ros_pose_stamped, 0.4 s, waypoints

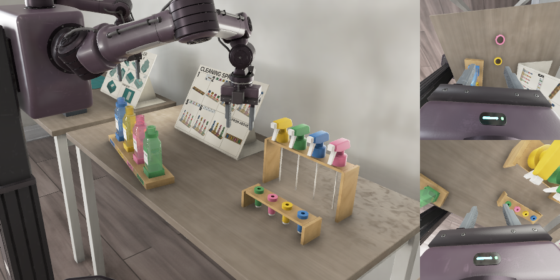R 476 -349 235, 0 1 -100, 56 -83 -1, 58. L 477 342 238, 0 0 -100, 98 -17 0, 66. Base. Camera -304 -1188 679, 57 72 -40, 78 -62 0
right_pose: {position: {x: 0.4758, y: -0.3494, z: 0.2352}, orientation: {x: -0.956, y: -0.292, z: 0.000, w: 0.004}}
right_gripper: {position: 0.0579}
left_pose: {position: {x: 0.4770, y: 0.3420, z: 0.2381}, orientation: {x: -0.766, y: -0.643, z: -0.002, w: 0.001}}
left_gripper: {position: 0.0660}
base: {forward: 0.0000, left: 0.0000, turn_left: 0.000}

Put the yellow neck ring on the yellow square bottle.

right_pose: {position: {x: 0.4755, y: -0.3471, z: 0.2353}, orientation: {x: -0.955, y: -0.296, z: -0.004, w: 0.001}}
left_pose: {position: {x: 0.4765, y: 0.3441, z: 0.2377}, orientation: {x: -0.769, y: -0.639, z: 0.000, w: -0.001}}
base: {forward: -0.0097, left: -0.0326, turn_left: 0.001}
